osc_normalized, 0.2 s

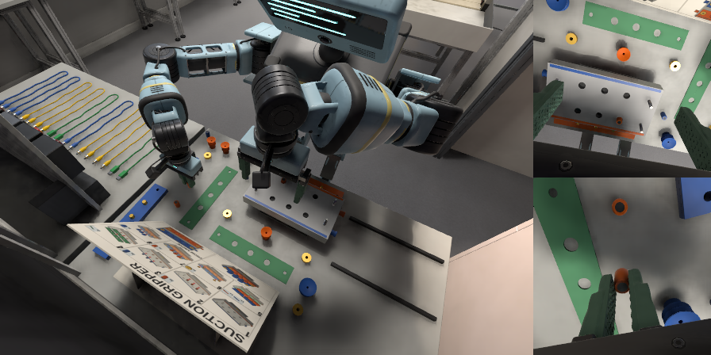R 538 -256 70, 1 -1 -100, 1 -100 1, 14. L 562 43 308, 0 0 -100, 0 -100 0, 110. Base. Camera 820 155 729, -52 -25 -82, -47 88 3

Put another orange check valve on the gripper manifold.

[-0.087, 0.190, 0.181, 0.002, -0.004, -0.059, 0.87, 0.000, 0.000, 0.000, 0.000, 0.000, 0.000, -1.00, 0.000, 0.000, 0.000]
